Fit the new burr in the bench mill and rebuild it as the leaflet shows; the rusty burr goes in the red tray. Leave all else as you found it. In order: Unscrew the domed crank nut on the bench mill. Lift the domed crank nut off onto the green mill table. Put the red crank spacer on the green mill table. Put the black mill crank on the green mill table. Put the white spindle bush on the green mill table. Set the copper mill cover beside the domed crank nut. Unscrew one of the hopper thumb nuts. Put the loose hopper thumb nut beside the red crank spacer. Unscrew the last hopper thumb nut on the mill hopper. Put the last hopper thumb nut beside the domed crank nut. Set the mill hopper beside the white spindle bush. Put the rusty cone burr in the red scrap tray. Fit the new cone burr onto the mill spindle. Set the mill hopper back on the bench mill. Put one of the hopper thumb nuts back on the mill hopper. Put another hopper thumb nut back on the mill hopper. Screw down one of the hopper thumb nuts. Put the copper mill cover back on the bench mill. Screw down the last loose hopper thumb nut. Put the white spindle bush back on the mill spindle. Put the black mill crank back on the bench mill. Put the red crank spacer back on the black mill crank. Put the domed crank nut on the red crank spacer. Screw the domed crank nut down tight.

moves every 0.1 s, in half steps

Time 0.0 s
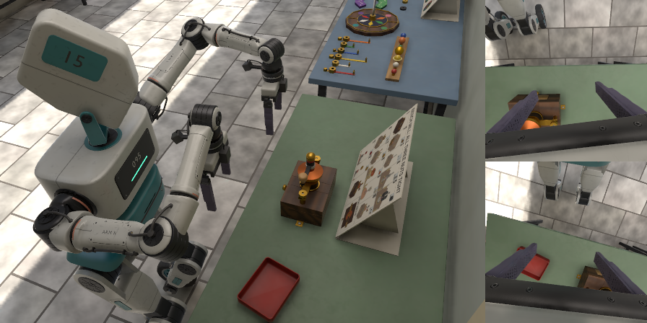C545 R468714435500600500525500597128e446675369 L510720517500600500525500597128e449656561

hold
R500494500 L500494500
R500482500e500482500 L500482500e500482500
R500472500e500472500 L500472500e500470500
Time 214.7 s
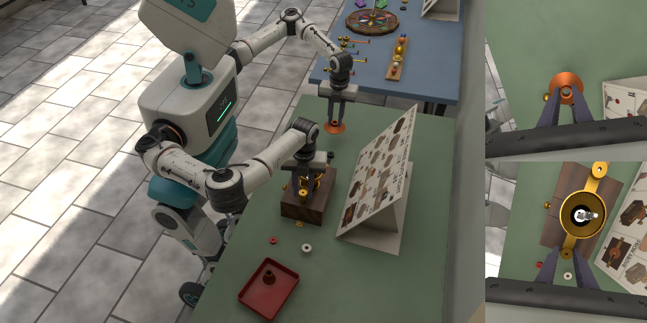C545 R529744452500600500600500493032e479669396 L569749543500600500593500462025e533675608

R500500500500382500500
R500500500500382500500
R500500500500382500500
R500500500498382500500
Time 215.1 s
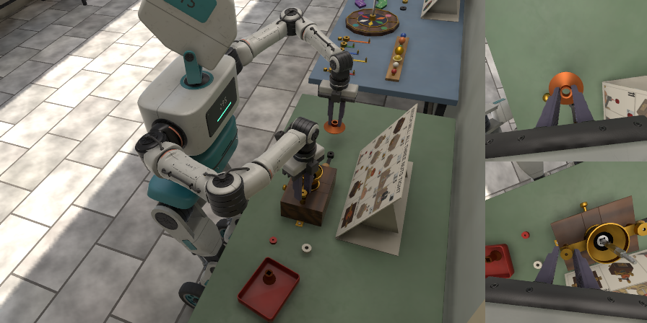C545 R529743452500600500568499574032e479672395 L569749543500600500593500462025e533675608

R500500500498382500500e502506500
R500500500500382502500
R500500500500382502500
R500500500500390500481
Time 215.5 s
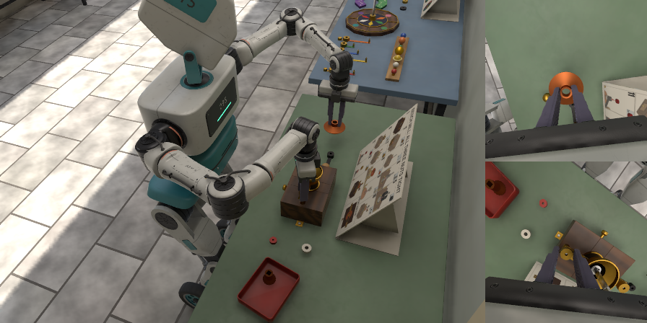C545 R529743452500600500485500599032e480675396 L569749543500600500593500462025e533675608

R500500500500432500500
hold
hold
hold
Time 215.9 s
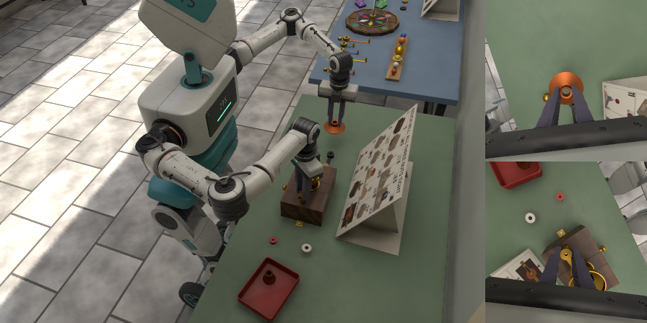C545 R529743452500600500456500590024e480676395 L569749543500600500593500462025e533675608

hold
R500500500500508498500
R500500500500550498500e496486499
R500500500500594500500
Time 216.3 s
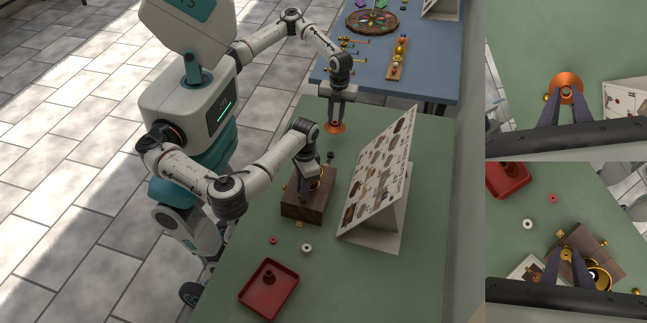C545 R529743452500600500481500598023e480674395 L569749543500600500593500462025e533675608

R500500500500614500500
R500500500500616500500
R500500500500618500500
R500500500500618500500
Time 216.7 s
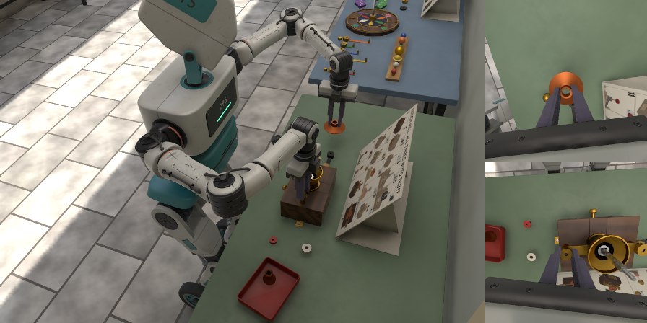C545 R529743452500600500564500577023e480673396 L569749543500600500593500462025e533675608

R500500498500618500500e498484501
R499500498500618500500
R499500498500618500500
R499500498500618500500
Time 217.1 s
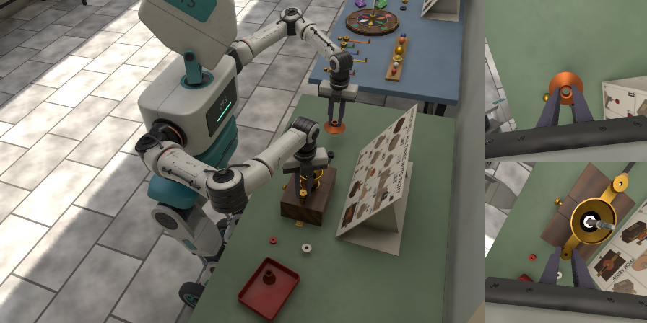C545 R529743452500600500600500498023e479670396 L569749543500600500593500462025e533675608

R499500498500618500500e496482501
R499500498500618500500
R499500498500618500500
R499500498500618500500
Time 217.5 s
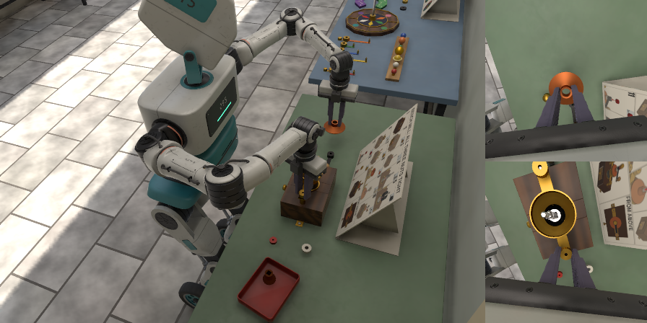C545 R530744452500600500561500421023e479667397 L569749543500600500593500462025e533675608

R498500500500618500500
R498500500500618500500e495480503
R498500500500618500500
R498500500500618500500
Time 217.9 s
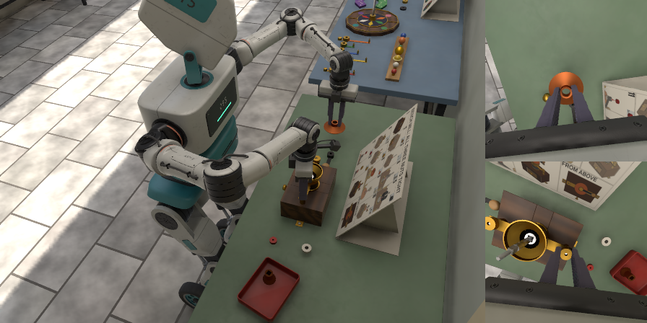C545 R530744452500600500476500403023e479663398 L569749543500600500593500462025e533675608

R498500500500618500500
R498500500500618500500e496478507
R498500500500618500500
R498500500500618500500
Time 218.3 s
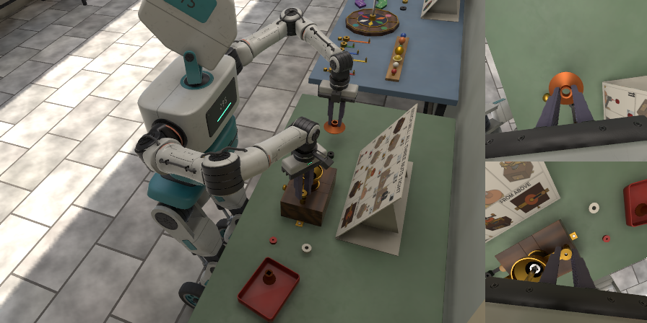C545 R529744452500600500409500458023e478659400 L569749543500600500593500462025e533675608

R498500500500618500500
R498500500500610500515
R498500500500568500509
R498500500500524500500
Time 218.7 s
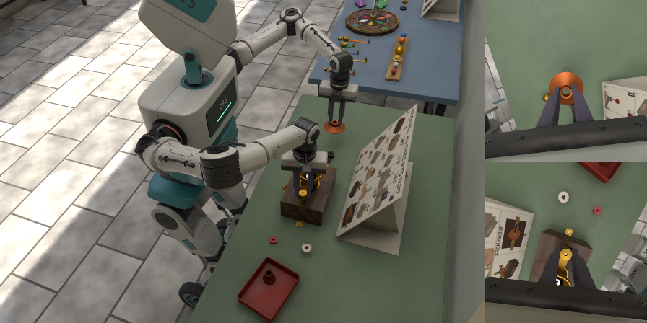C545 R529744452500600500402500520036e478656401 L569749543500600500593500462025e533675608

hold
hold
hold
R502500500500490500500
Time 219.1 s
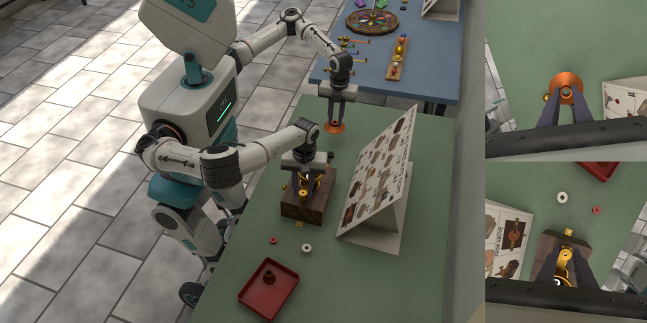C545 R529744452500600500402500520032e478656401 L569749543500600500593500462025e533675608

R502500500500450500500
R500500500500406500500e501512494
R498500500500386500500
R500500500500382498500
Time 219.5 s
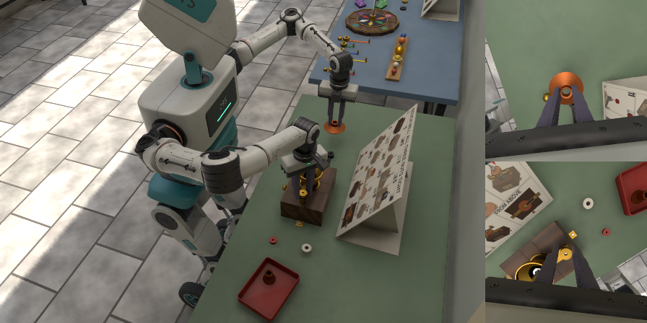C545 R529744452500600500412500452032e478658400 L569749543500600500593500462025e533675608

R500500500500382500500
R500500500500382500500
R500500500500382500500e501514494
R500500500500382498500
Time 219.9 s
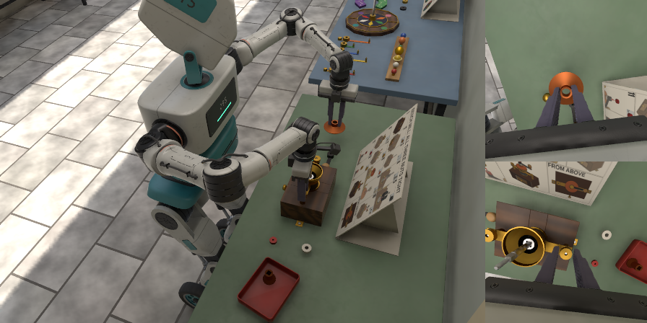C545 R529744452500600500483500402032e479663398 L569749543500600500593500462025e533675608

R500500500500382500500
R500500500500384500500
R500500500500384500500
R500500500500382500500e499508496
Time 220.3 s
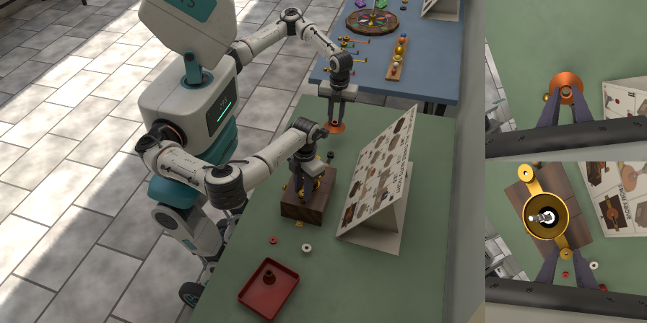C545 R529744452500600500566500425032e479667397 L569749543500600500593500462025e533675608

R500502500500382500500
R500500500500382500500
R500500500500382500500
R500500500500382500500
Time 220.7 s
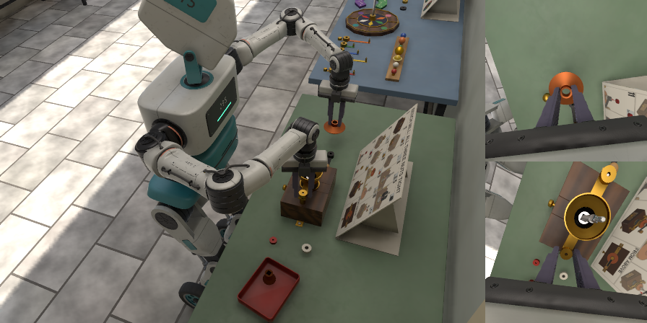C545 R529744452500600500600500504032e479670396 L569749543500600500593500462025e533675608

R500500500500382500500
R500500500500382500500e502506500
R500500500500382500500
R500500500500382500500
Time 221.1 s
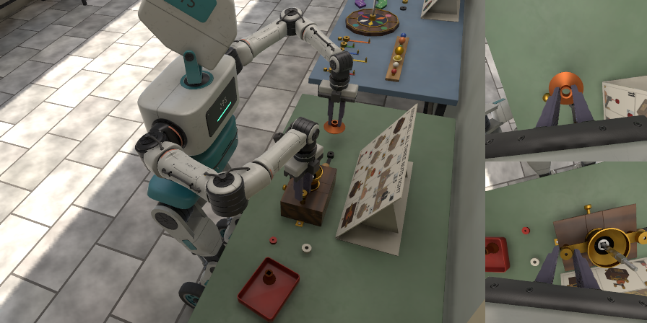C545 R529744452500600500559500581032e479672396 L569749543500600500593500462025e533675608

R498500500500382500500
R498500500500382500500
R500500500498382500500e503504503
R500500500498392500481
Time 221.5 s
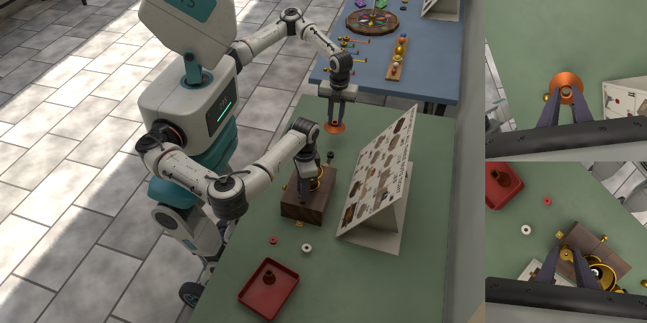C545 R529744452500600500474500597032e480674395 L569749543500600500593500462025e533675608

R500500500500432500500
R500500500500476500500
hold
R500500500
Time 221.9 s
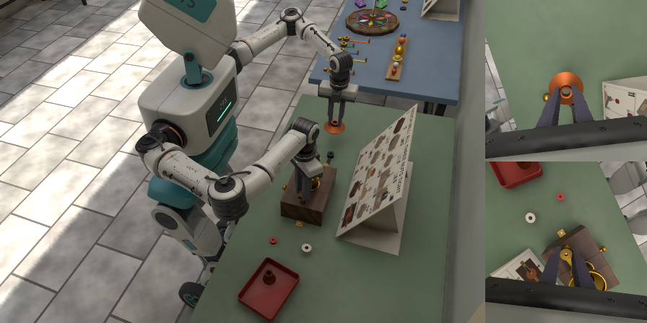C545 R529744452500600500456500590024e480675395 L569749543500600500593500462025e533675608

hold
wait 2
R500500500500550500500
R500500500500600500500
R500500500500616500500e500488502
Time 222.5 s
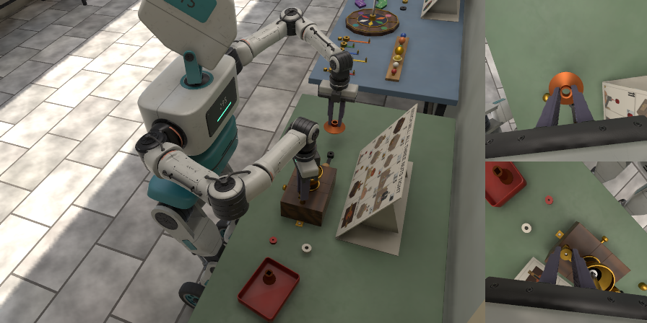C545 R529744452500600500491500600024e480675396 L569749543500600500593500462025e533675608

R500500500500616500500
R500500500500618500500
R500500498500618500500e498486501
R500500498500618500500
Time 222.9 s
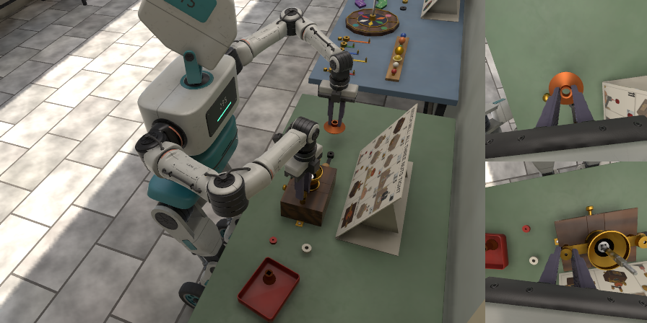C545 R529744452500600500572500569024e480672396 L569749543500600500593500462025e533675608

R500500498500618500500
R498500500500618500500
R498500500500618500500
R498500500500618500500e496480501
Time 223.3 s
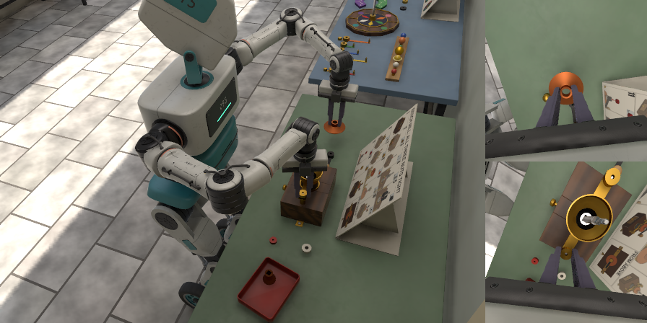C545 R529744452500600500599500487023e479670396 L569749543500600500593500462025e533675608

R498500500500618500500
R498500500500618500500
R498500500500618500500
R498500500500618500500
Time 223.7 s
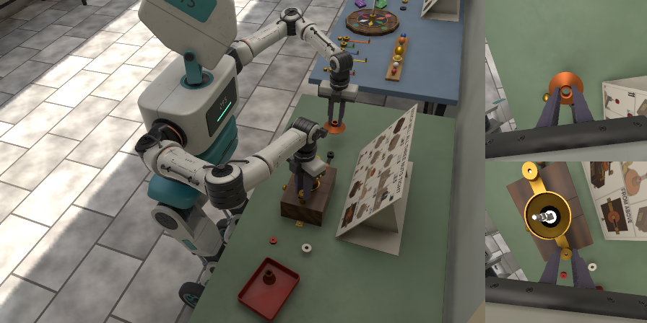C545 R529744452500600500552500414023e479666397 L569749543500600500593500462025e533675608

R498500500500618500500e499482506
R498500500500618500500
R498500500500618500500
R498500500500618500500
